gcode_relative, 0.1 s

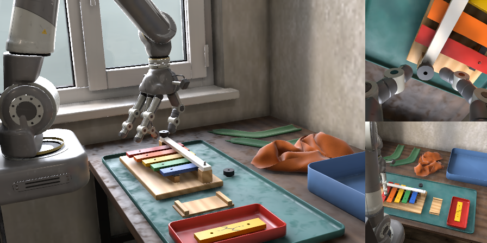R 415 151 846, 0 0 -100, -92 -40 0, 42, tips 0 -34 176, 30 118 163, 0 31 178, -30 121 160. Camera 22 -1067 1197, 34 91 -25, 93 -36 -5

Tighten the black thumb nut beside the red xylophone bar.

G91 G1 X0.0 Y0.0 Z0.0 A0.0 B0.0 C6.5 S42.0
M100 (index) 0.0 0.7 -0.9
